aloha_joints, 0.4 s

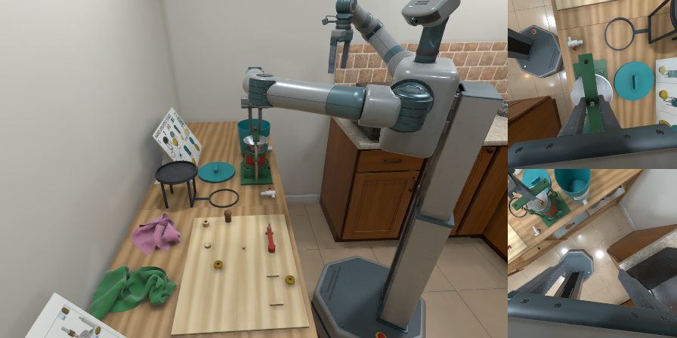R joints 121 56 -79 126 -53 108 -91, 396 -275 514, 0 0 -100, -19 -98 0, 128. L joints 93 11 -95 74 -86 86 3, 687 9 250, 0 0 -100, 86 51 0, 30. Torso joints 847. Base. Camera 93 1114 771, 41 -76 -51, -88 -47 -1
[1.624, 0.199, -1.665, 1.291, -1.503, 1.504, 0.057, 0.23, 2.106, 0.969, -1.371, 2.197, -0.929, 1.881, -1.591, 1.00, 0.847, 0.000, 0.000, 0.000]

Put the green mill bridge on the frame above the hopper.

[1.611, 0.199, -1.671, 1.294, -1.513, 1.493, 0.062, 0.01, 2.107, 0.970, -1.371, 2.198, -0.928, 1.881, -1.590, 1.00, 0.847, 0.000, 0.000, 0.000]
